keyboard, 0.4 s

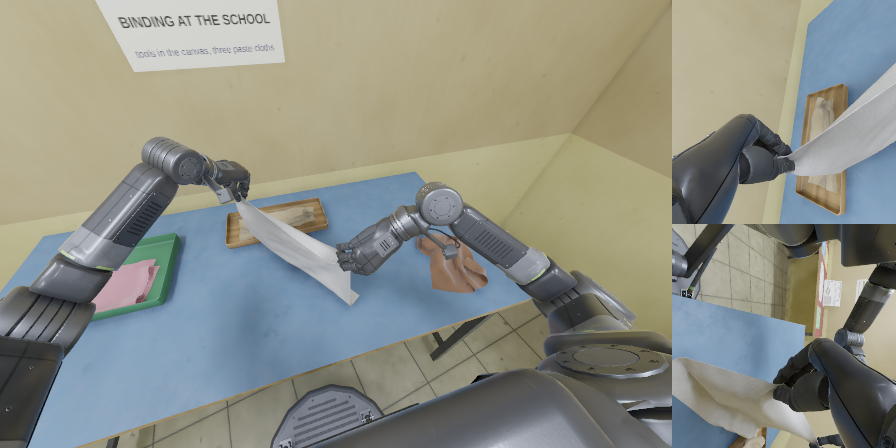R 29 432 299, -52 74 42, -56 6 -82, 0, tips 14 39 125, 21 53 126, 4 53 127, -12 47 121, -27 49 110. L -268 408 490, -23 95 22, -56 5 -82, 0, tips 16 -44 125, 22 -55 127, 4 -49 126, -13 -47 122, -28 -49 109. Base. Camera 673, 0 73 69, 100 0 0

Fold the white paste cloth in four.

R> a19 f23 s29 i1 l1 L> a19 f24 s27
